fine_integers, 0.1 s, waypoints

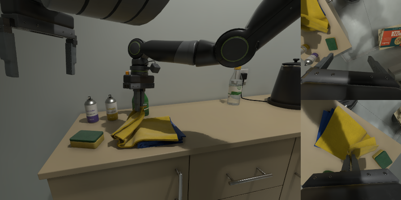R 634 -160 101, -1 15 -99, 21 97 14, 6. L 667 102 266, 10 12 -99, -21 97 9, 110. Camera 299 244 286, 55 -79 -29, -83 -56 -4
63396,-15976,10112,-3319,-30874,-2242,567,66737,10233,26606,-3107,30077,1582,11000

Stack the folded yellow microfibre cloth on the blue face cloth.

61795,-17666,9806,191,-30730,-2303,594,66728,10168,26621,-3067,30111,1609,11000
